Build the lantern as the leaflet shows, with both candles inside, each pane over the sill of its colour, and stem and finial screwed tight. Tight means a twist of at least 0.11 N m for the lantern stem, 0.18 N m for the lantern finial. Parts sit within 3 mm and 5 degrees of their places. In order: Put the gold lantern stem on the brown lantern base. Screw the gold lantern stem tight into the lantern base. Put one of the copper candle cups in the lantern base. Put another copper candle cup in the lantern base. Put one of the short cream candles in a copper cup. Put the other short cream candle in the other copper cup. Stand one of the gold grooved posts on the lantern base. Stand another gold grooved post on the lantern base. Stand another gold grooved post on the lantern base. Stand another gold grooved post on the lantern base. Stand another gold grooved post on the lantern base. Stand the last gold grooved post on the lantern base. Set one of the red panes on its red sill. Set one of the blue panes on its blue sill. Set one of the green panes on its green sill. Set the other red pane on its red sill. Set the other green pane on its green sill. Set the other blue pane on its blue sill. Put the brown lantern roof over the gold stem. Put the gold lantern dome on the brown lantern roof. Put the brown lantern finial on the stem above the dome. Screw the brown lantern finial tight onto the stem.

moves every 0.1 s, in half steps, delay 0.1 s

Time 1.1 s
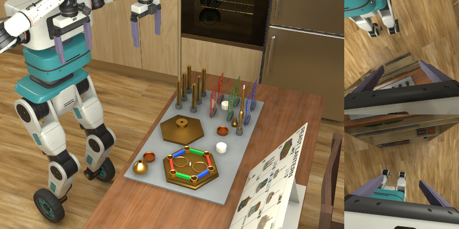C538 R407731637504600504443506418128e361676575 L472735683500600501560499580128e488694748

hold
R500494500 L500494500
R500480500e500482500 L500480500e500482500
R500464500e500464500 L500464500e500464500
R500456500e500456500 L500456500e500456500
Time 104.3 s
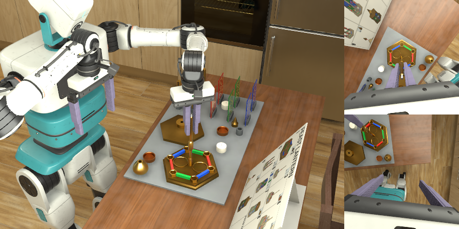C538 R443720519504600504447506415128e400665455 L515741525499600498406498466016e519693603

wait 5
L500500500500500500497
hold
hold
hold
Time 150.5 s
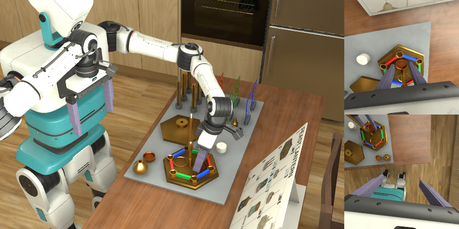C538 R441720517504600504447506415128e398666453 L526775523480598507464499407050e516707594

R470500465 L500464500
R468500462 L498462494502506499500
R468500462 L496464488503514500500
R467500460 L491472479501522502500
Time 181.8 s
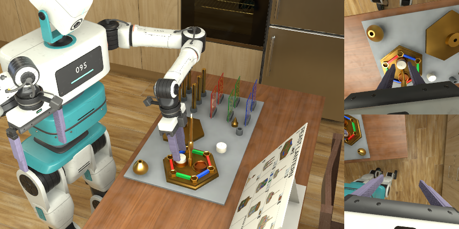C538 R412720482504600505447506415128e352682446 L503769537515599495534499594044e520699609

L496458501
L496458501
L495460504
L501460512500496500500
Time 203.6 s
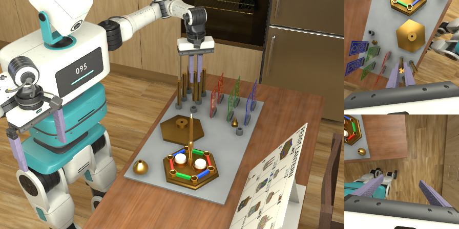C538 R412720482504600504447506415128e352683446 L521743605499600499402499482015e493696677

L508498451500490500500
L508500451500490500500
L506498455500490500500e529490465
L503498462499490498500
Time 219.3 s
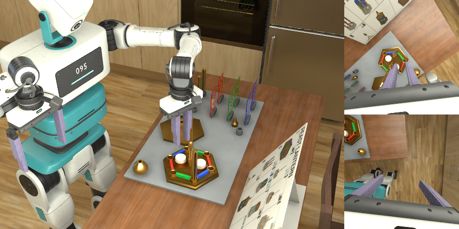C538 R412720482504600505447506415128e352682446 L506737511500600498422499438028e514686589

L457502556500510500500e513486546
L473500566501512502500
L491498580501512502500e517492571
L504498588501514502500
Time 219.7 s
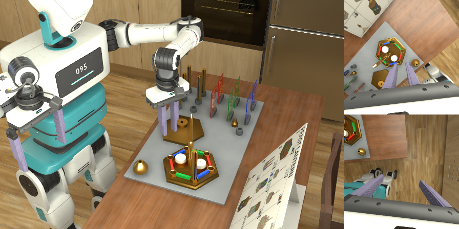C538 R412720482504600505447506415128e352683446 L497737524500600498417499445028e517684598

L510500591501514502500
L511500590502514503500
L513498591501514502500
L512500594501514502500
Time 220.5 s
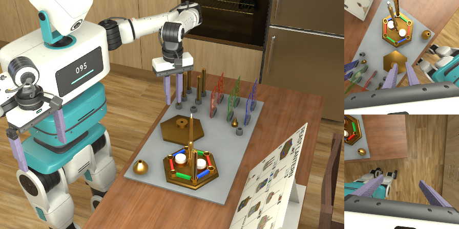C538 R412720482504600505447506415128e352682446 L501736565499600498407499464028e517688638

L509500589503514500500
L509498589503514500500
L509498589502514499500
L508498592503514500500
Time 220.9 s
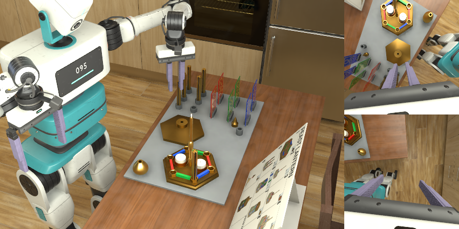C538 R412720482504600505447506415128e352682446 L503736585499600498403499475028e509691659

L510500591501512502500
L512502587501508502500
L512502577
L507504565502502499500
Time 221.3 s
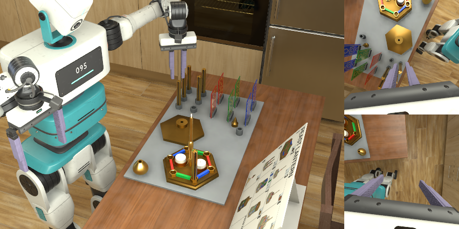C538 R412720482504600505447506415128e352682446 L504736602499600498402498482028e493695677

L506514551
L504524538e463512524
L503534520
L503538508
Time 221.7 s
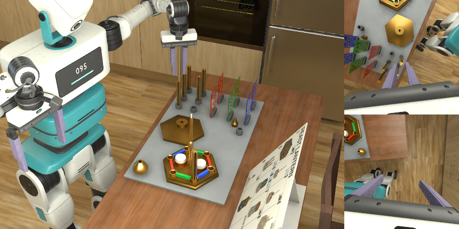C538 R412720482504600505447506415128e352683446 L505740615499600499401499483028e482697685

L500530503
L497518500
L499510498
hold
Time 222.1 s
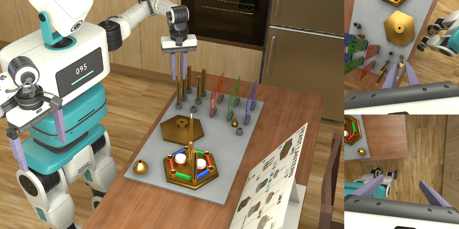C538 R412720482504600504447506415128e352683446 L505746615499600499401499483028e479697686

L500500500
hold
L500500500
L500506500
L500516503
L500528503
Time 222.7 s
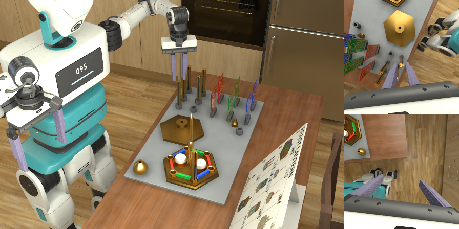C538 R412720482504600505447506415128e352683446 L505747615499600499401499483028e479697687

L498538504
L500540503
L501538502
L500530500
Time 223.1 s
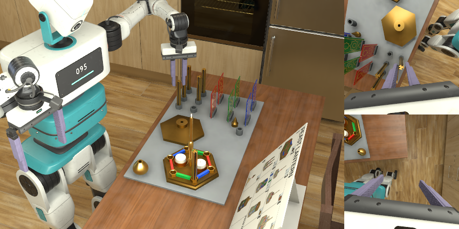C538 R412720482504600505447506415128e352683446 L505754616499600499401499483028e476697688

L500520500
hold
L500502500
hold
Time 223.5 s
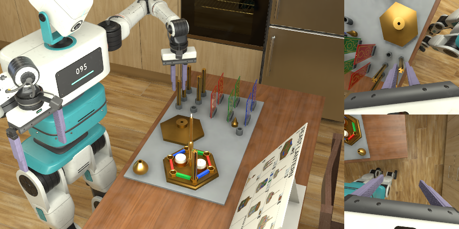C538 R412720482504600505447506415128e352683446 L505759616499600499401499483028e475697688

hold
L500500500500500500472
hold
hold
hold
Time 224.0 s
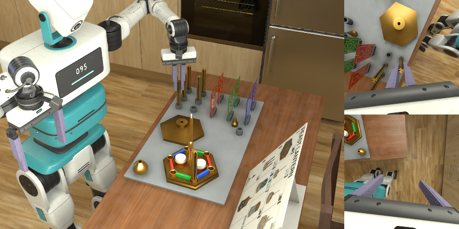C538 R412720482504600505447506415128e352683446 L505759616499600499401499483015e475697688

hold
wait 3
L500490500
L501480502
L501464502
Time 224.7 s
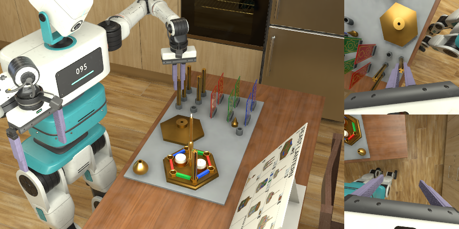C538 R412720482504600504447506415128e352683446 L505758616499600499401499483015e475697688

L500450500
L498442497
L496442488
L494456472
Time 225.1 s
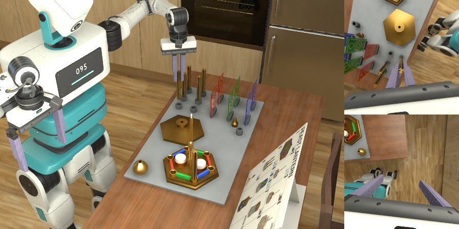C538 R412720482504600504447506415128e352683446 L505746615499600499401499483015e477697687

L491472456501504502500
L488488439500510500500
L484498424500514500500
L482502415498516501500e577490436
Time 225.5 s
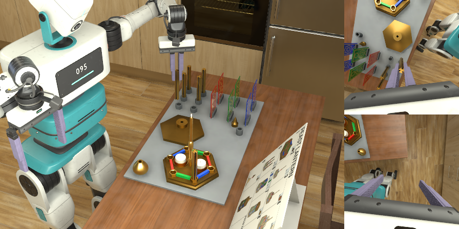C538 R412720482504600504447506415128e352683446 L503741604499600499401499488015e488696680

L484500414498516501500e571484428
L482500415498516501500
L482500415499516498500
L481500413497518500500
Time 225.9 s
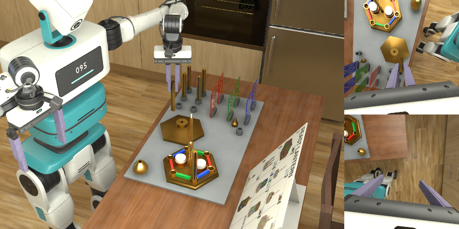C538 R412720482504600504447506415128e352682446 L498741586499600500400499500015e505694664

L483500412498518501500e546486409
L483500412498516501500
L483498412499516498500
L483498412499516498500
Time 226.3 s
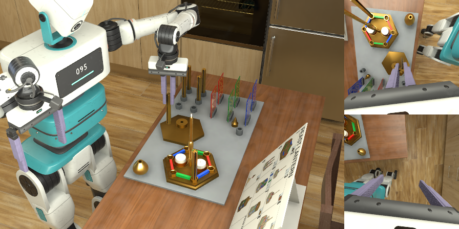C538 R412720482504600504447506415128e353683446 L494741567498600500401498513015e516691643

L481500411498518501500
L486500413498518501500
L490500415497516500500
L497500414497516500500
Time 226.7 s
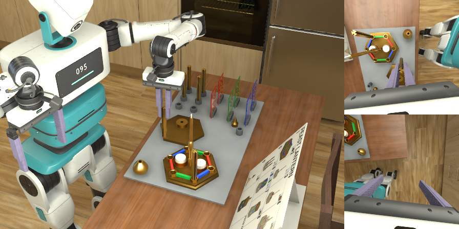C538 R412720482504600504447506415128e353683446 L490741548498600501404498526015e520690621

L507502414497516500500
L518502415499512498500
L526502419499506498500
L528500428
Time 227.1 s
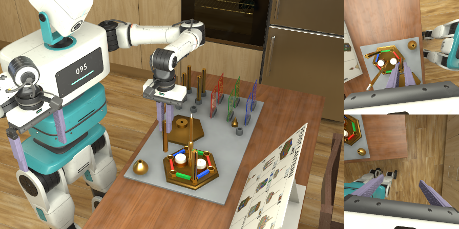C538 R412720482504600504447506415128e353683446 L491742529498600501407498536015e519690603

L526500439
L521508456
L515518471
L508530484
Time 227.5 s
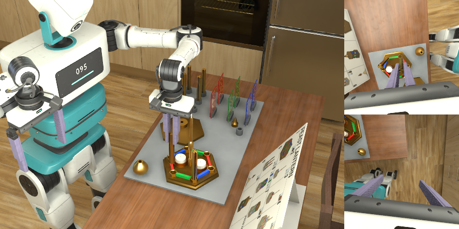C538 R412720482504600504447506415128e353683446 L496743517498600500407498536015e516689592

L504536495
L502530499
L500518500
L500508500
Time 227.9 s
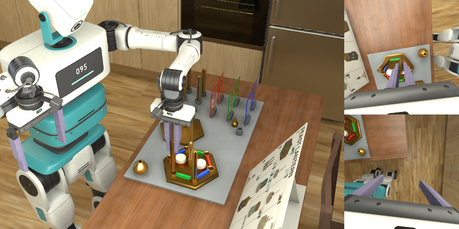C538 R412720482504600504447506415128e352683446 L497750516499600500407499536015e516693591

hold
L500500500
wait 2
L500502500
L500504500
L500504503
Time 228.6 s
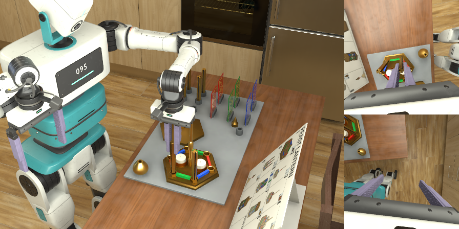C538 R412720482504600505447506415128e352683446 L497751516499600500407499536015e516694591

L500504503
L500506500
L500508500
L500506500
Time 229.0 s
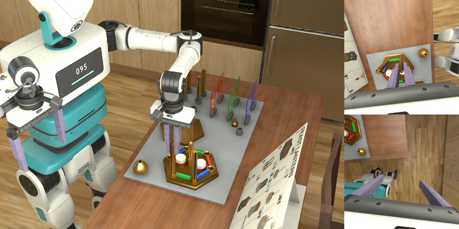C538 R412720482504600504447506415128e352683446 L497752516499600500407499536015e516694592

L500506500
L499506498
L500506497
L500506497
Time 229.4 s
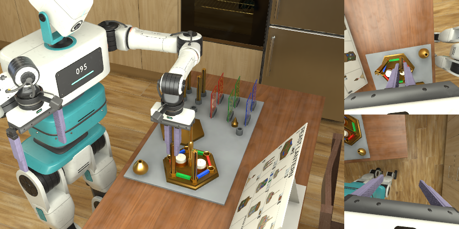C538 R412720482504600504447506415128e352683446 L497753516499600500407499536015e516695592

L499508498
L499508498
L499506498
L499508498
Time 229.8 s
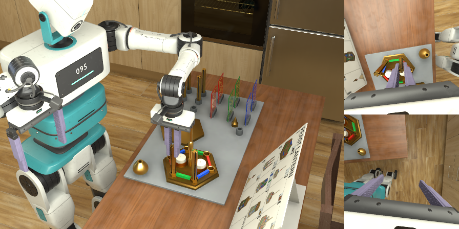C538 R412720482504600504447506415128e352683446 L497755516499600500407499536015e516695591

L499510498
L500500500
hold
hold
hold
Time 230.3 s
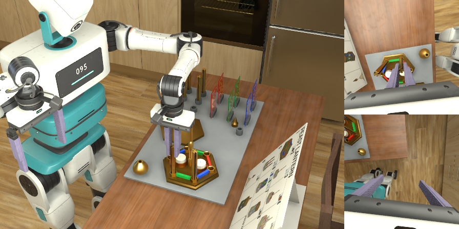C538 R412720482504600504447506415128e352683446 L497755516499600500407499536015e516695592

hold
hold
L499500498498500501515
L499500498498500501513
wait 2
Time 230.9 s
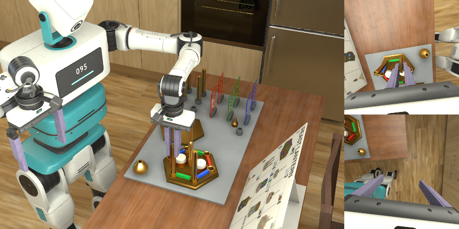C538 R412720482504600504447506415128e352683446 L497755516499600500407499536023e516696592

hold
L501500502
hold
hold
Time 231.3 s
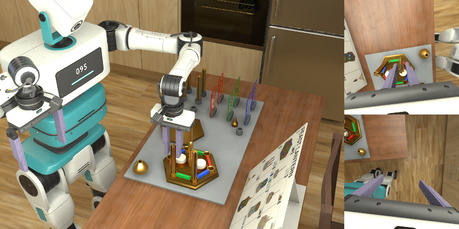C538 R412720482504600504447506415128e352683446 L497755516498600499407499536028e516696592

hold
hold
hold
hold
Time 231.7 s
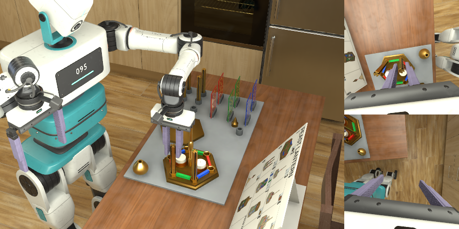C538 R412720482504600504447506415128e352683446 L497755516498600499407499536028e516696592

hold
hold
L500492500
L500482500
L500466500
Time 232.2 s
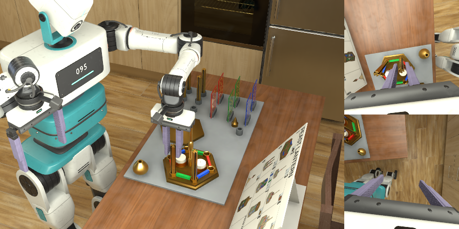C538 R412720482504600504447506415128e352683446 L497755516498600499407499536028e516695592

L500454500
L500446503
L499446506
L494456515e499466508
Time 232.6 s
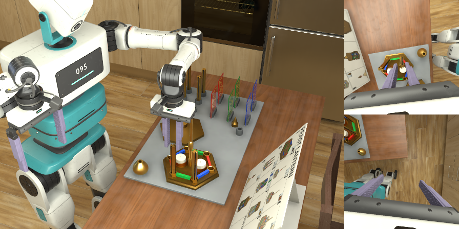C538 R412720482504600505447506415128e352683446 L497745516498600499407499536028e516691592

L485470529e503462523
L477484546500492500500
L474494558501484502500
L484500568501476502500
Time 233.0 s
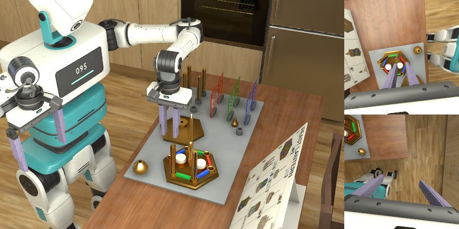C538 R412720482504600505447506415128e352682446 L494737522499600499406499534028e517684597

L498500572500468500500
L511498573501466502500
L521498570503466500500
L524500570503466500500
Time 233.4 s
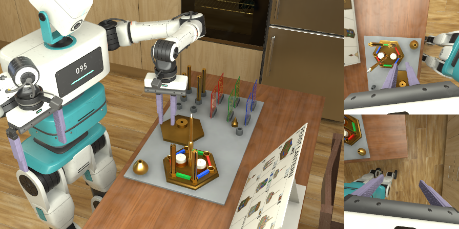C538 R412720482504600505447506415128e352682446 L494737537499600498401499513028e519685611

L525502572501466502500
L526502573500466500500
L525500572502466499500e489500577
L525500572503466500500
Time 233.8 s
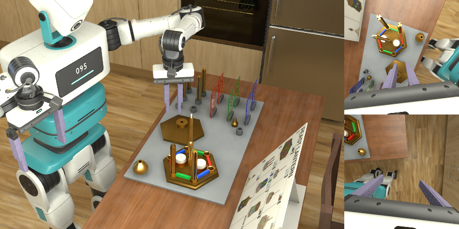C538 R412720482504600505447506415128e352682446 L499737550499600498401499489028e519686628

L523500573501466502500
L523498573500466500500
L524498570502468499500
L524498570503468500500
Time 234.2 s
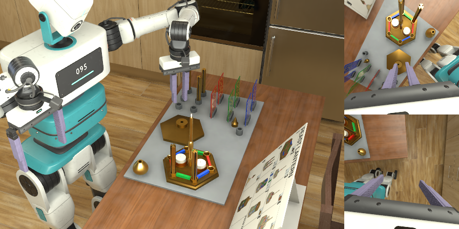C538 R412720482504600505447506415128e352683446 L506737566499600498407498464028e515688646

L525500572501466502500
L525500572500466500500
L525500572502466499500
L527500570503466500500
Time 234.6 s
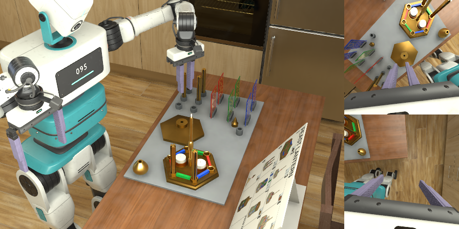C538 R412720482504600505447506415128e352683446 L513737584499600498421498439028e507691661

L529500571503466500500
L529500571502466499500
L527500570500466500500
L527500570500466500500
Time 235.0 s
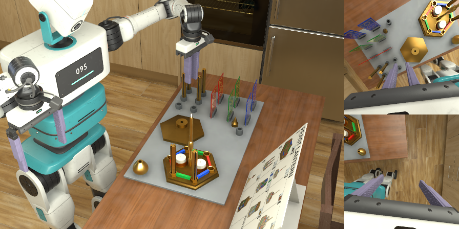C538 R412720482504600505447506415128e352683446 L521737600500600498440499420028e498694672

L527502568502468499500
L525500564502472499500
L522500561502478499500
L518508549
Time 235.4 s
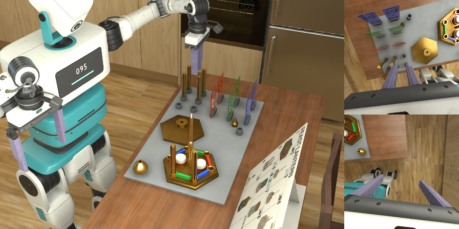C538 R412720482504600505447506415128e352683446 L528737615500600498461498408028e489697680

L513520536
L506532521
L502538509
L501532502500500500500
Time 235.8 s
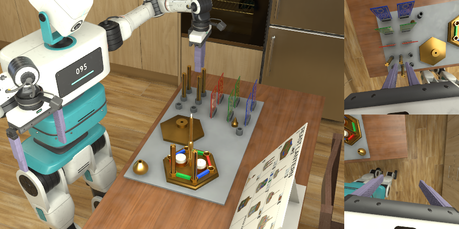C538 R412720482504600505447506415128e352683446 L531740624501600499465499406028e484698684

L500520500
L500508500
L500502500
hold
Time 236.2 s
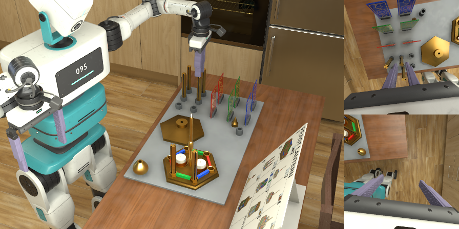C538 R412720482504600504447506415128e352683446 L531746624500600499465499406028e482698685

hold
L500510500
L500520500
L500528500
L502534499
